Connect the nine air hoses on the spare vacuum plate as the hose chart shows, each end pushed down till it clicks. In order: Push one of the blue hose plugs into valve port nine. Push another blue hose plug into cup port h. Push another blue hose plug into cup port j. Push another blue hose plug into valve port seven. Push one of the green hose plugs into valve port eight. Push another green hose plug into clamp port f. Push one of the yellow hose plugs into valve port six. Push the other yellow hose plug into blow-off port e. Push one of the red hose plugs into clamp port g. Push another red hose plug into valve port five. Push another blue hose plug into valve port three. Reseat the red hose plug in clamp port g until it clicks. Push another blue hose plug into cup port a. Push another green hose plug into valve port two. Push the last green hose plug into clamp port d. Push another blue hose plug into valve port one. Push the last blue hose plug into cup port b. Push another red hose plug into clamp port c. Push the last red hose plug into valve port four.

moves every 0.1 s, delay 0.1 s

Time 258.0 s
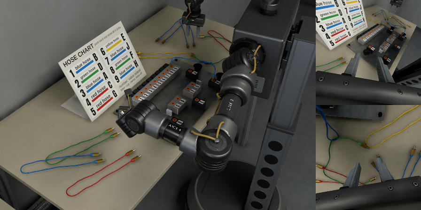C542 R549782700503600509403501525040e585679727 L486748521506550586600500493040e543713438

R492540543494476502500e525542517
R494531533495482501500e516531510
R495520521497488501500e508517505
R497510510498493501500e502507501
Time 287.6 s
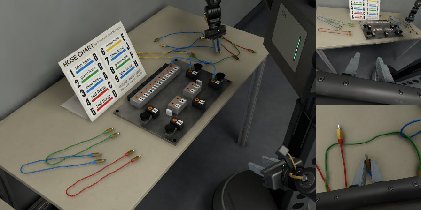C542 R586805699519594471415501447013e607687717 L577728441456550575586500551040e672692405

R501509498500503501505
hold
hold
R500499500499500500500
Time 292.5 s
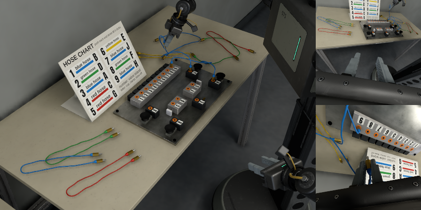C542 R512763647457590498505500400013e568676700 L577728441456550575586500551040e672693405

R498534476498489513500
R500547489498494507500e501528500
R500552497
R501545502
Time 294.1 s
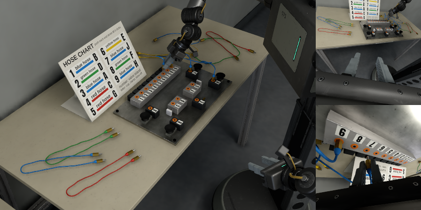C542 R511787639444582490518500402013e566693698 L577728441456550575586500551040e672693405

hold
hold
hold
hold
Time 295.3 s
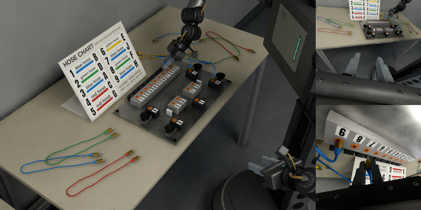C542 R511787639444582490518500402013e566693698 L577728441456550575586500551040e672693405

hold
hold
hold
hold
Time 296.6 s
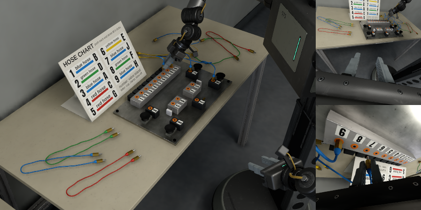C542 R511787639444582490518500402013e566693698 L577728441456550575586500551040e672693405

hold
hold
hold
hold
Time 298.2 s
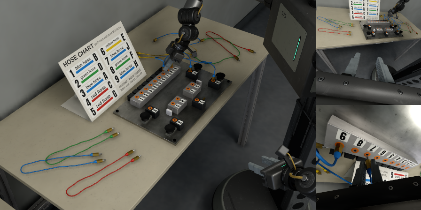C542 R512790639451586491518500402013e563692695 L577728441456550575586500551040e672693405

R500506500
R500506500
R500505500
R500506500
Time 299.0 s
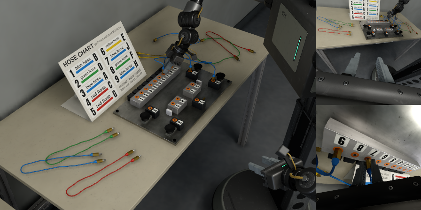C542 R511794639450586492518501402013e562695694 L577728441456550575586500551040e672693405

R500510500
R500512500
R500513501
R500510500
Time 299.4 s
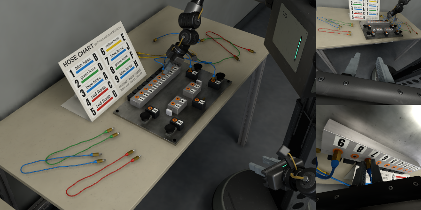C542 R512795639449586492517501402013e562696694 L578728441456550575586500551040e672693405

R499501500500500499500
hold
hold
L500500500
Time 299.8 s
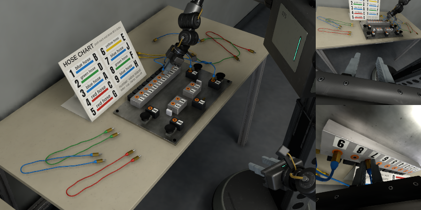C542 R511795639450586492518501402013e562696694 L577728441456550575586500551040e672693405

hold
hold
R500501500499500499500
R501500500
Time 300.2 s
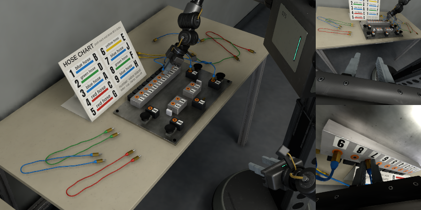C542 R511795639450586492518501402013e562696694 L578728441456550575586500551040e672693405

R501500500499500499500
hold
hold
R501500500500500499510
R501500500500500499509
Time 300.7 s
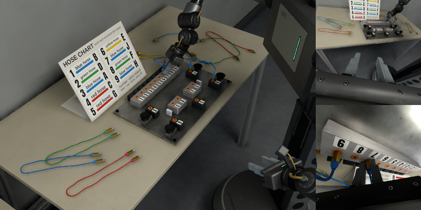C542 R511795639450586491518500402013e562696694 L577728441456550575586500551040e672693405

hold
R500499500
R500498500
R502494500
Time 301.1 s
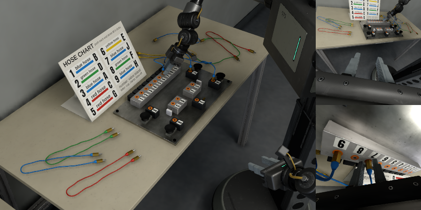C542 R512795639451587491518500402022e562696694 L577728441456550575586500551040e672693405

R506489501
R510478502
R513469502
R512460503
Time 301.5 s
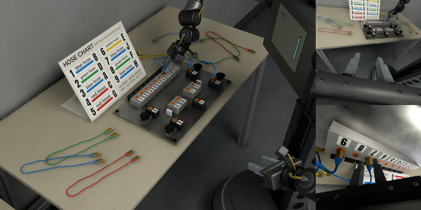C542 R514791639451587491518500402022e564693696 L577728441456550575586500551040e672693405

R509455502e510476509
R505455501500500500500e507475507
R502460500
R500469500
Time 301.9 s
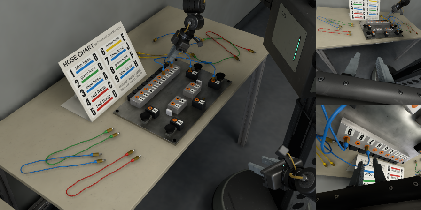C542 R518774640451587491518499402022e569685701 L577728441456550575586500551040e672693405

R499479500
R499489501
hold
hold
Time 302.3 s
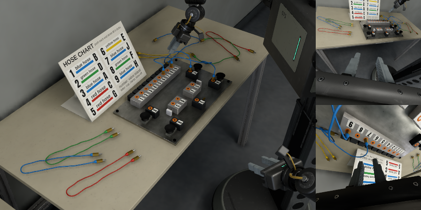C542 R518765640451587491518499402022e570680701 L577728441456550575586500551040e672693405

hold
R496500507501498498518
R491501516502495495500
R483501531503490491500
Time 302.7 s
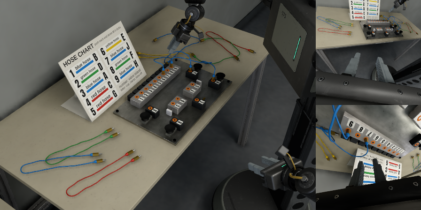C542 R517765640452587491518500402022e570680702 L577728441456550575586500551040e672693405

R479502544503486488500
R478501556505484485500
R481501563506482484500e496491497
R490501566508480483500e489488492 Le500500500
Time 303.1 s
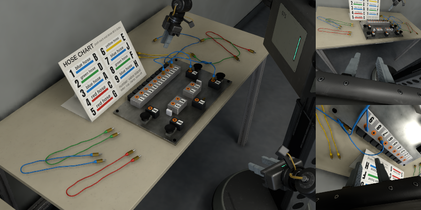C542 R510765656467594488535500406039e574679704 L577728441456550575586500551040e672693405

R501501568510479482500
R515503566512479482500
R527506561514479483500
R538516553515479485500
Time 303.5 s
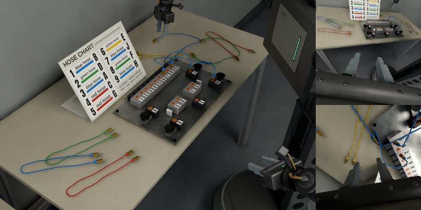C542 R509766682493600494559499419040e569676701 L577728441456550575586500551040e672693405

R545526545516479486500
R547538535515480488500
R543544526514483490500
R534549517511487492500e499525500 Le500499500
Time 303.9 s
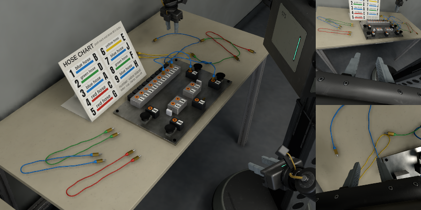C542 R525775701511598514579500439040e570678701 L577728441456550575586500551040e672693405

R523548510507492495500e497528497
R512540504504496498500e496526496
R505529502e496519496
R501515500e499509498
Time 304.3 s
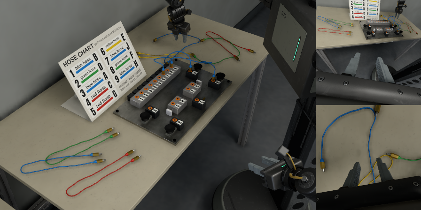C542 R535793706516595527586500450040e568688700 L577728441456550575586500551040e672693405

Re501503500
hold
hold
hold
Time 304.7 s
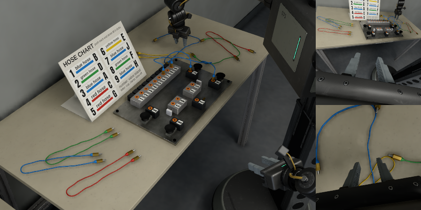C542 R536797706515595527587500450040e568691700 L577728441456550575586500551040e672693405

R499493500500500500473
R500485500
R500473499500499500500
R501465497500498500500
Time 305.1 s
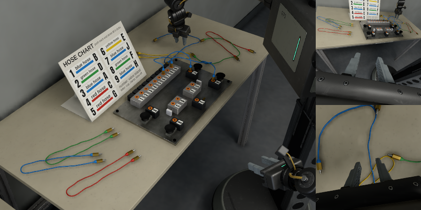C542 R535795706515595527587500450029e569690701 L577728441456550575586500551040e672693405

R503462492500493500500
R505463486500487499500
R508466479500482499500
R508468475500479500500e510484506 Le500500500
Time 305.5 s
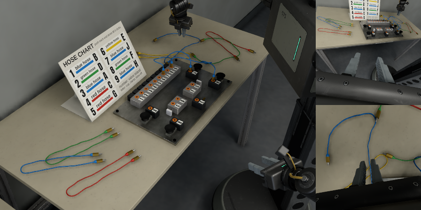C542 R537781703513595528591500458013e574684704 L577728441456550575586500551040e672693405

R509470472500477500500e507478503
R510473471500475499500e501476499
R512480467500473499500e499481498
R512488465500470499500e497488497
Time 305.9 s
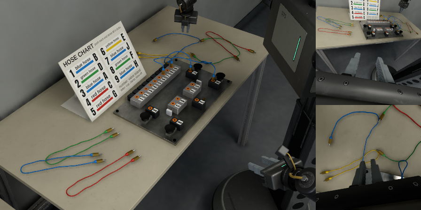C542 R540769692503595531599501488013e577677706 L577728441456550575586500551040e672693405

R513495462500468499500
R513498461500467499500
R513502461499469500500
R511506464499471500500
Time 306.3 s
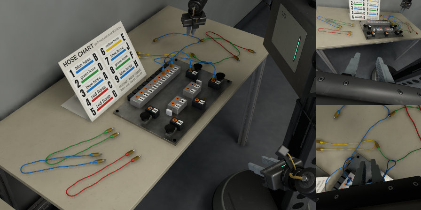C542 R545765678491595530595500530013e575673704 L577728441456550575586500551040e672693405

R509516474500479500500
R505527484500487500500
R502537493e487517492
R500541498e492523495
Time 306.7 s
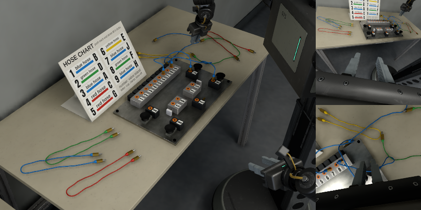C542 R549771666482595526582500558013e568676700 L577728441456550575586500551040e672693405

R500543501e497530498
R500543501499500500500e503535500
R499542503e507534503
R496538506e508528502
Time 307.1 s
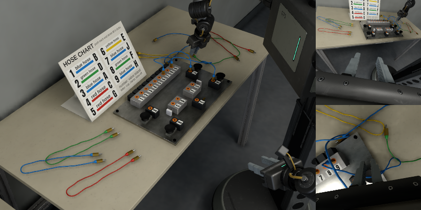C542 R548788666482595525581499559013e565687698 L577728441456550575586500551040e672693405

R495530507e507518504
R495521507
R497510504
R499503501
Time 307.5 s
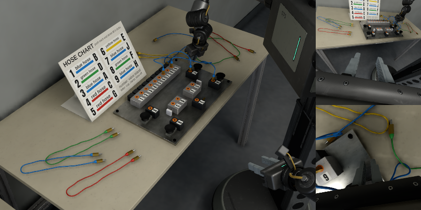C542 R547800668482595525581500559013e567695699 L577728441456550575586500551040e672693405

R500500500
hold
hold
R500501500
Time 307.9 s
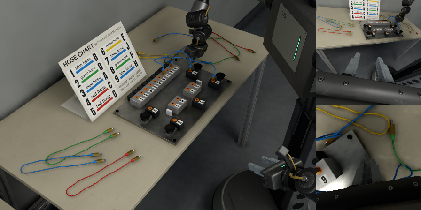C542 R547801669482595525581500559013e568695699 L577728441456550575586500551040e672693405

R500503500
R500505500
R500506500
R500506500
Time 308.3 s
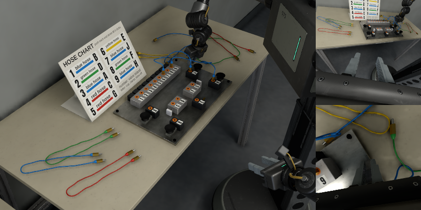C542 R547803669482595525581500559013e568696699 L577728441456550575586500551040e672693405

R500506500
R500506500
R500506500
R500505500
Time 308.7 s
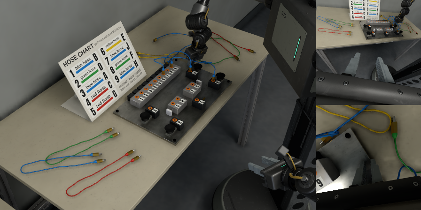C542 R547805669482595525581500559013e567697698 L577728441456550575586500551040e672693405

hold
R500500500
hold
hold
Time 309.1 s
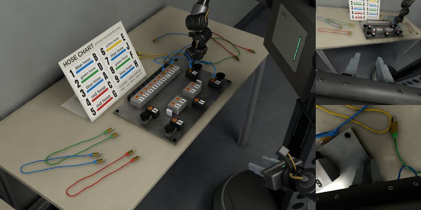C542 R546805669482595525581500559013e567698698 L577728441456550575586500551040e672693405

hold
hold
hold
R501500501500500500487
hold
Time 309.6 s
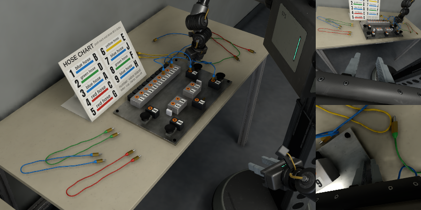C542 R547805669482595525581500559013e567698698 L577728441456550575586500551040e672693405

hold
hold
hold
hold
R499495502500500500516
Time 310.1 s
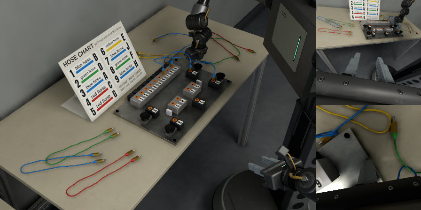C542 R547805669482595525581500559000e568698699 L577728441456550575586500551040e672693405

R499489505500501500500
R497481513500505500500
R495478522500510500500
R493478532500517500500
